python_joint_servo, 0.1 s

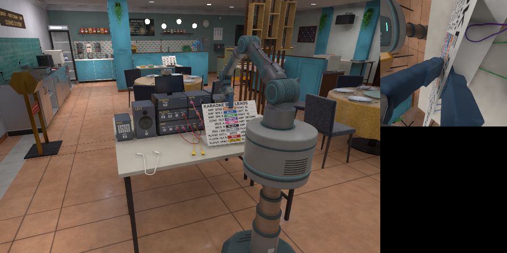R joints -6 53 80 1 76 92, 553 65 1029, -50 -3 -87, 86 6 -50, 2. Torso joints 337. Base. Camera -981 653 1511, 92 -17 -36, -19 -98 -1
arm.servo_j([-0.113, 0.925, 1.405, 0.023, 1.333, 1.606])
arm.gripper.move(0.002)
torso.move(0.337)
base.move(0.000, 0.000, 0.000)

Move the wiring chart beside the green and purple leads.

arm.servo_j([-0.114, 0.948, 1.354, 0.023, 1.361, 1.607])
arm.gripper.move(0.000)
